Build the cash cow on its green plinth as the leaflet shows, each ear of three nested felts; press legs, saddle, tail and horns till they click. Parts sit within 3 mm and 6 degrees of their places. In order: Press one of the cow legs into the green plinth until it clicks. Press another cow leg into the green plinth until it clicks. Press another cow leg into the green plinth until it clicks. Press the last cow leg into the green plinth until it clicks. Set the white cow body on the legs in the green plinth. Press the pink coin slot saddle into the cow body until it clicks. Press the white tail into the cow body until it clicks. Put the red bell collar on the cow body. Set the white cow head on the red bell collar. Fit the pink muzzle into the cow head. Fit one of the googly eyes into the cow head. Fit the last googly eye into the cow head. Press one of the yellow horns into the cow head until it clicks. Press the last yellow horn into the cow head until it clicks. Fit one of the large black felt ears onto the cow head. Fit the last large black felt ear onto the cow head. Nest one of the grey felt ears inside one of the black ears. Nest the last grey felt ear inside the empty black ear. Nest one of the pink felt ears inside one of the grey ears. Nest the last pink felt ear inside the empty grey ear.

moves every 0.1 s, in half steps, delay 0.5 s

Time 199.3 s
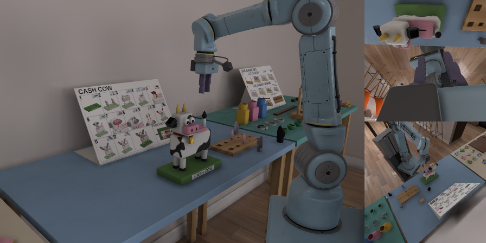C516 R528544509495600497540505591036e590483457

R603500577500468504500
R601500577502470505500
R602500575501470507500
R599500571502470505500
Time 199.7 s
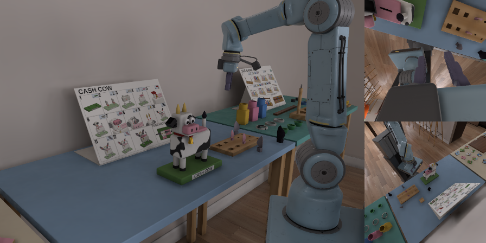C516 R551544526491599494516507598036e596482459

R597500572502470505500
R596500570502470505500
R594502569502470505500e476528588
R580502560502474505500
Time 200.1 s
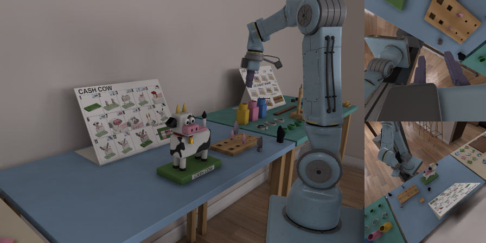C516 R574544543488599492493507600036e590483465

R559500544500482504500
R545500531501488503500
R538500528501488503500
R538500528501488503500e524512535
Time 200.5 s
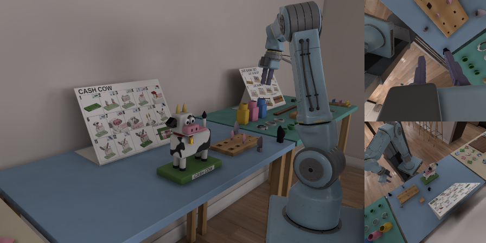C516 R592544556486599491474505596036e583488481

R540502529501488503500e546508530
R539502526501490503500e560504523
R539502526501490503500e565506521
R536502527501488503500e567508522
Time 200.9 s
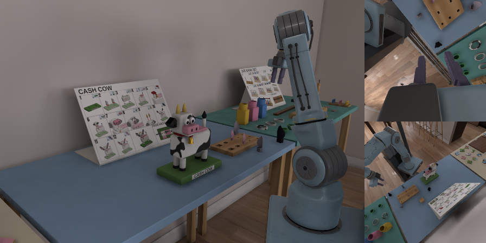C516 R604544566484598489462504592036e585493493

R538502528501488503500e569512522
R538502528501490503500e569516522
R535526525501490503500e560518523
R531572523501490503500e550520520
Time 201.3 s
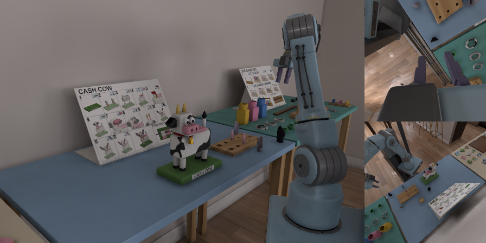C516 R612544571483598489455502589036e597494499

R522612519501492503500e536520523
R511630509e521518522
R501630503
R498626499
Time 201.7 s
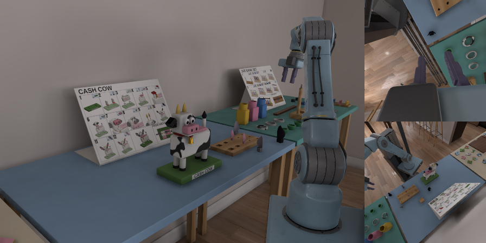C516 R621549578482598487446501584036e611497504

R500610500
R500582500
R498548499
R498520499
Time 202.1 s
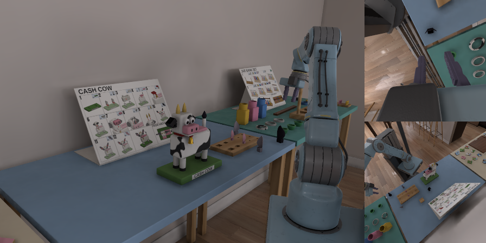C516 R623576580481597487444500583036e617502509

R500504500
hold
hold
hold
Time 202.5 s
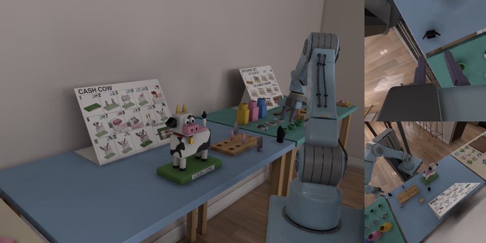C516 R623592579481597487445500583036e618506514

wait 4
R491522500
R483546499
R482560496
R487560494500502500500
R491554496
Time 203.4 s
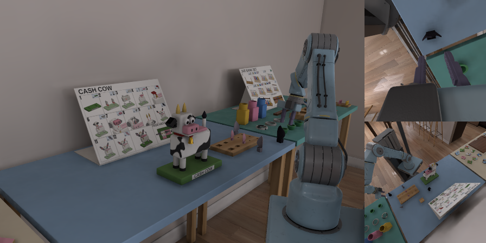C516 R623592579481597488445500583036e618506514

R491544496
R495524498
R497508501
hold
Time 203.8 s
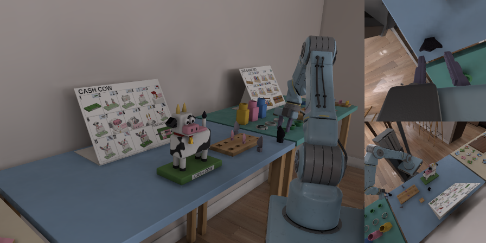C516 R619604579481597487445500583036e618509518

hold
R500500500500500500484
hold
hold
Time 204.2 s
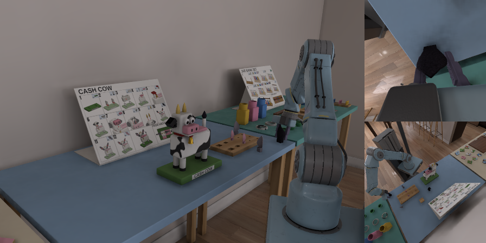C516 R618610578481597487445500584036e618511520

hold
R500500500500500500492
hold
hold
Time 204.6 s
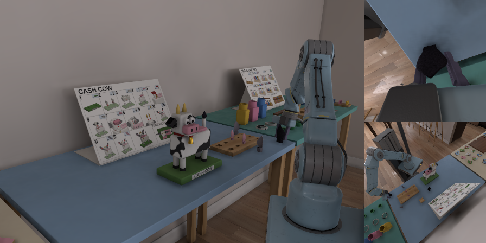C516 R618610578481597487445500584024e618511520

R500500500500500500504
hold
hold
hold
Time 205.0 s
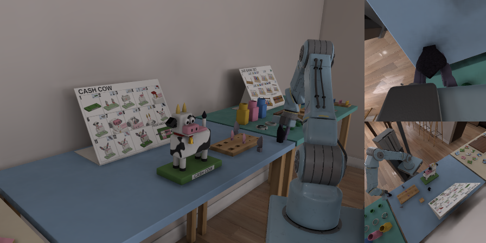C516 R618610578481597487445500584023e618511520

hold
R500464500
R500426500
R501394498
R500378500
R501370498
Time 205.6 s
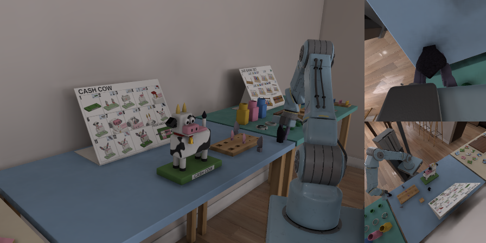C516 R618610578481597487445500584023e618511520

R501370498
R502370501
R500370500
R491374491500502500500
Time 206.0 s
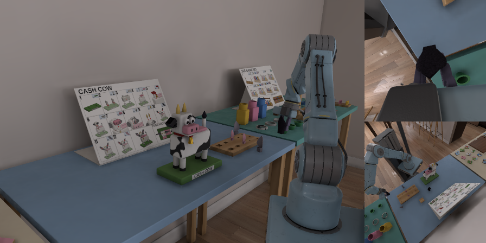C516 R618592578481597488445500584023e616504512

R475386478503508497500
R444424455507518494500
R414470433510524493500
R401492422512528492500
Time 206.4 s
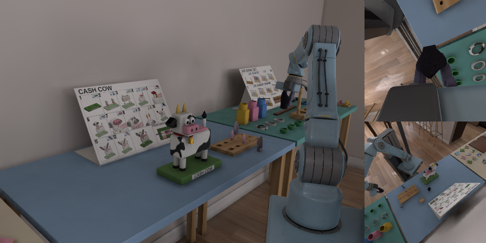C516 R618563578481597488445500584023e614499505

R398498421514530493500
R399500422516530494500
R398500419515530491500
R400498420514530493500
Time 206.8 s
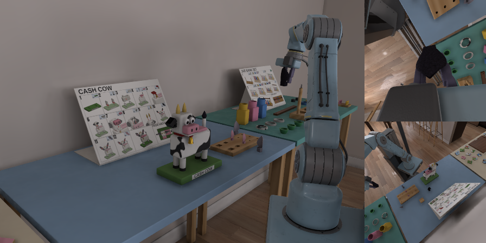C516 R607543569484599495455497589023e607490490

R399500422516530494500
R400498420515530496500
R398498419515530496500
R398498419517530497500
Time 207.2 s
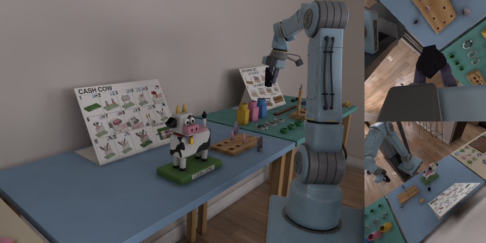C516 R587543553489599507474490596023e599483466

R398500419516530498500
R399500422515530500500e490500474
R399500422517530501500
R399498422518528499500
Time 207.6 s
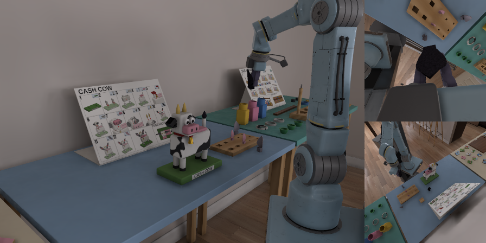C516 R563542533498597522498478597023e598482449

R398498419519528502500
R399500422518528504500
R403500423518528504500
R412500434516524503500
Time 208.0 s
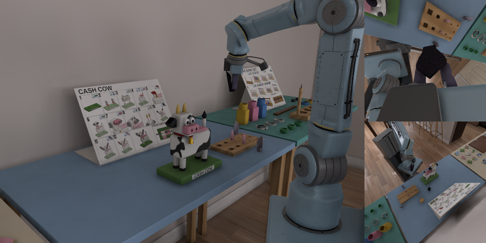C516 R543542518504594533516467593023e597482442

R423500441514520502500
R432500447514520502500e419526573
R430502446514520502500e406532556
R430504446513520501500e399540540
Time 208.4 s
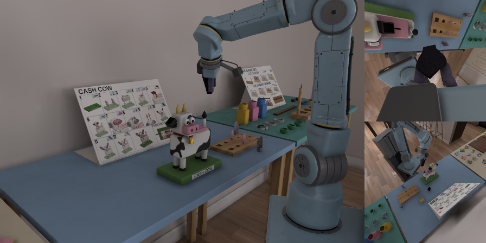C516 R521542500511589545535454582023e590482455

R435518449513518501500e402542522
R447558461511514500500e414540516
R466586474506510501500e430538519
R485582489e454530523
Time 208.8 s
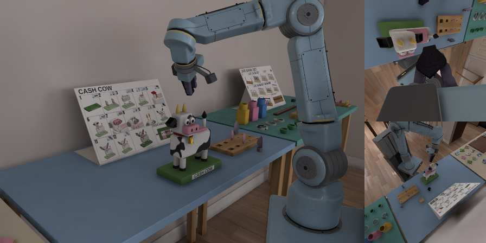C516 R504541487517583553548446569023e573488471

R497560497e476520520
R500530500500500500500e489510510
hold
hold
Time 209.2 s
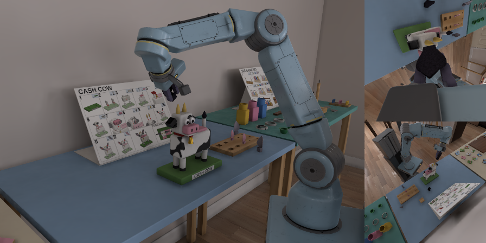C516 R491552476523578558557440557023e554497476

R502500501
hold
hold
hold
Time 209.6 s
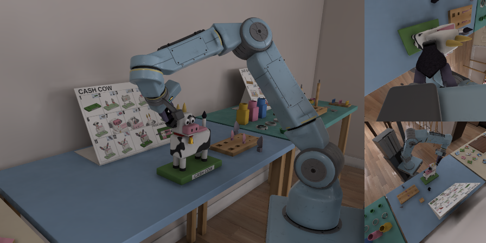C516 R490560475524578558557440556023e551499478

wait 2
R504506502499498497500
R505510502500496496500
R505510504
R503506503501500498500
R503504503
hold
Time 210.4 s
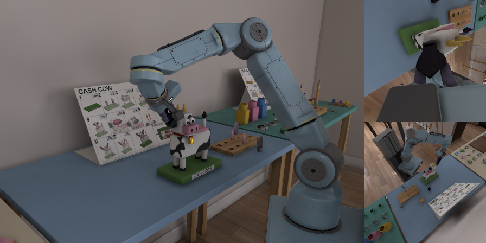C516 R491561476524578558556440557023e551499478

hold
hold
R499502502
R497502501
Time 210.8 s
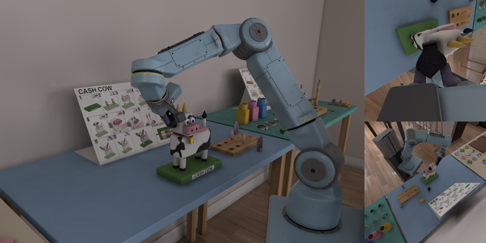C516 R492562476525577559555439557023e551499479

hold
hold
R502502501
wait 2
R503506503
R506512507
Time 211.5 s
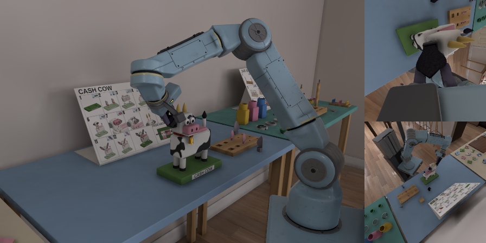C516 R492562476525577559555439557023e550500479

R509514509
R510514511
hold
hold
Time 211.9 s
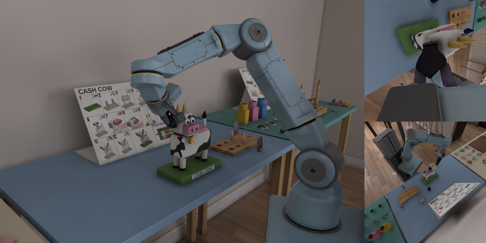C516 R492562476524577559555439557023e550500479

hold
hold
hold
hold
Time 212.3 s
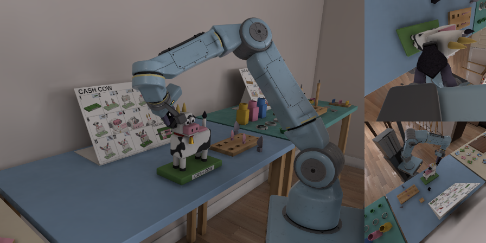C516 R492563476523577560554439558023e551499479

hold
hold
hold
hold
hold
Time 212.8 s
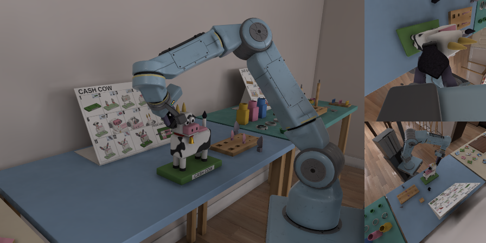C516 R492563476523577559555439558023e551499479

R501502503498502495500
R501500503498504490500
R502502501499504493500
R502502501500504496500
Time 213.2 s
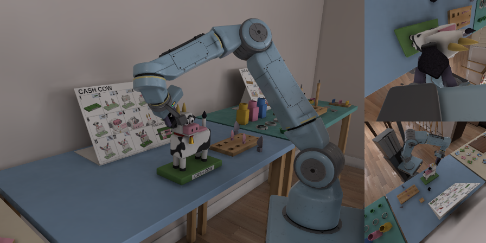C516 R493564478525577559555439557023e551500480

hold
R501502503
hold
hold
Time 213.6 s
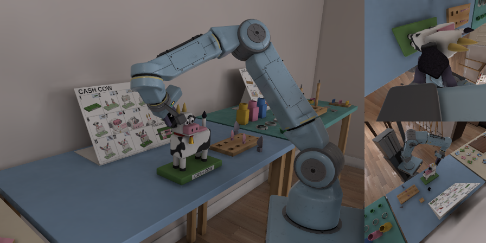C516 R493564478530576558553437556023e550500479

R499502502500500500514
R499502502500500500504
hold
R502502501
hold
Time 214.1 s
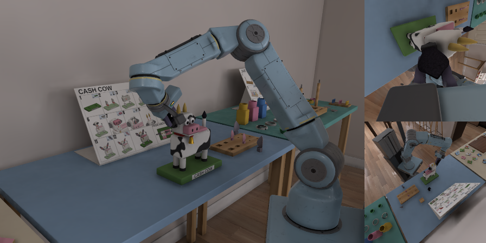C516 R493564478531576558553436556023e549500479

hold
hold
hold
R500492491
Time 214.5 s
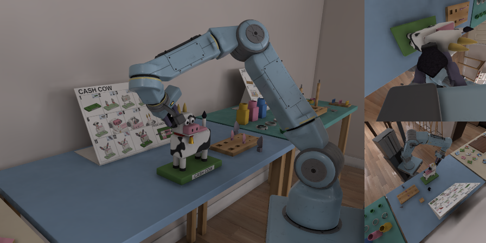C516 R493564478531576558553436556027e549501479

R496478474
R492452455
R490430449e504486458
R496414485495502502500
R501414536487506505508
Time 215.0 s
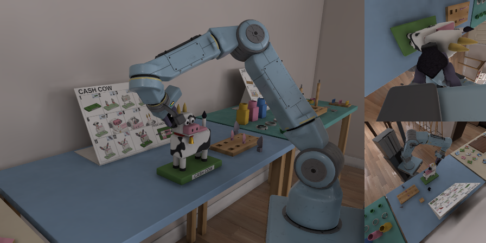C516 R493564477531576558553436556027e549500479

R510444586477512512500e549478518
R510482614471516515500
R510502628467516516500
R508504627467516516500
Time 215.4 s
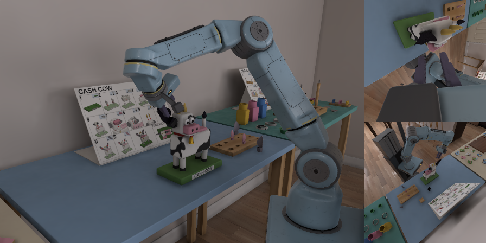C516 R492547471531578555554438557027e551497471

R510502628467518516500
R510502628467518516500e515526579
R510502628466518513500e504538583
R510504628466518511500e492548582
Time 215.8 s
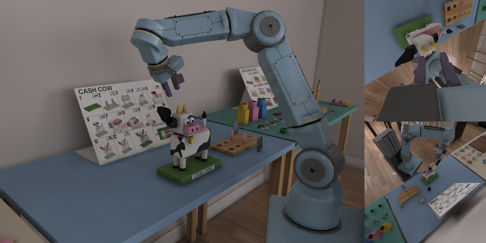C516 R494543496527591532567458562034e561494479

R508506618467518509500e481556575
R508510613469518510500e473564574
R506548584477512507500
R505594553485508504500
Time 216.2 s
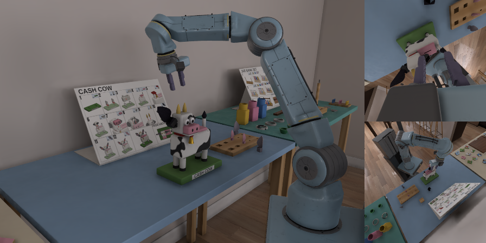C516 R496543520520598507577479560035e564500496

R501622522
R499630506e527528543
R498628499e521532540
R498622499e512536536
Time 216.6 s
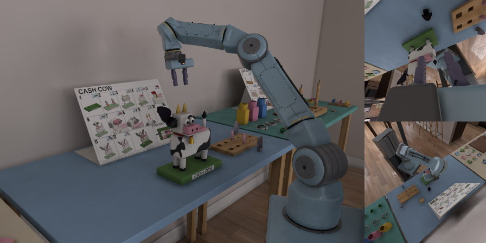C516 R497551545513598482585499552035e560513512

R499598497
R500568500
R502538501
hold
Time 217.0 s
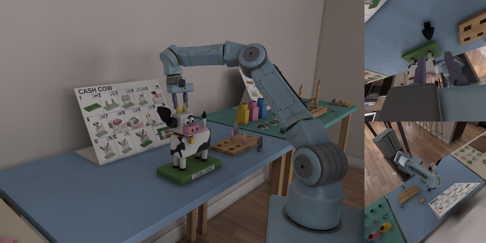C516 R497576547512597480586500552035e565520522

hold
hold
hold
hold
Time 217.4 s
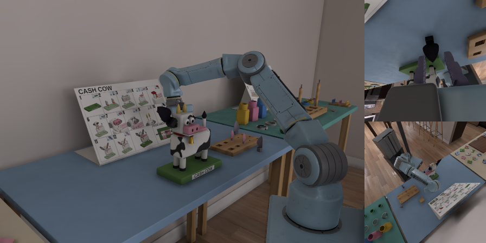C516 R497592546512597480586500552035e565525526

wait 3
R501524494
R503548488
R504560486
R506558487499500502500e509522519
R508554488e509522519
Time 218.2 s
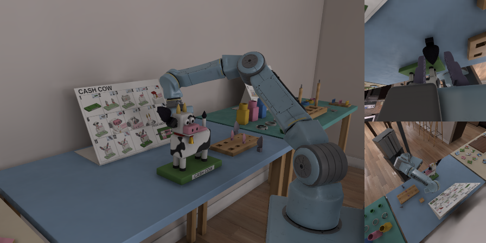C516 R497592546512597481586500552035e565525526

R508544493e504518515
R504522495
R502508501
R502500501
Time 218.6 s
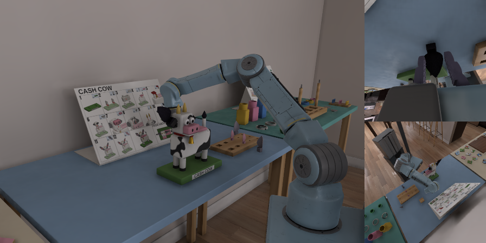C516 R498605543512597480586500552035e566529529

R502500501500500500484
hold
hold
hold
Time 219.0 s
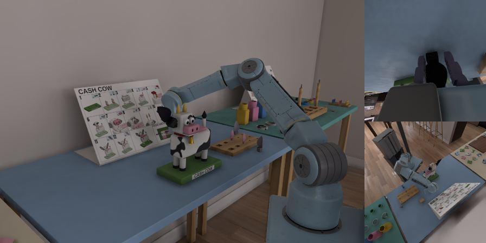C516 R499610543511597480586500551035e567531531

R500500500500500500493
hold
hold
hold
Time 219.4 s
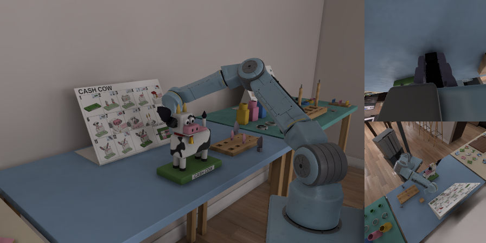C516 R500610543511597480586500551023e567531531

R501466498500502500500
R502430496500506500500
R503398493500514500500
R503386493500520500500e518446464
R505374489502522501500e519446463
